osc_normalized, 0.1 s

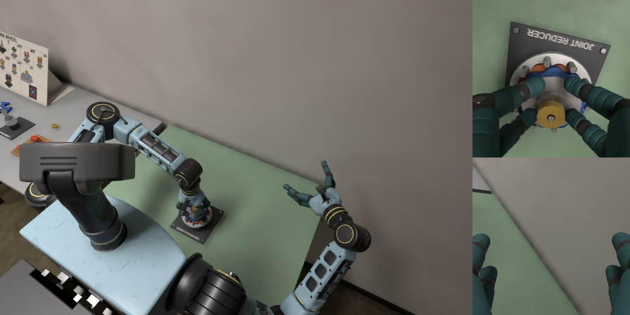R 518 -277 314, 66 72 -20, 72 -55 42, 112, tips 19 -66 131, 19 66 131, -19 66 131, -19 -66 131. L 353 47 95, 0 0 -100, -25 97 0, 16, tips 19 19 129, 19 -13 128, -19 -21 130, -19 21 130. Base. Camera -54 -334 997, 59 31 -75, 50 -87 3

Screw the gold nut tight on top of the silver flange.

[0.000, 0.000, 0.000, 0.000, 0.000, 0.000, -1.00, 0.000, 0.000, 0.000, 0.000, 0.000, 0.000, 0.000, 0.000, 0.000, 0.000, 0.000, 0.000, 0.000, -0.002, 0.001, -0.007, 0.000, 0.049, 0.26, 0.000, 0.000, 0.000, 0.000, 0.000, 0.000, 0.000, 0.000, 0.000, 0.000, 0.000, 0.000, 0.000, 0.000, 0.000]
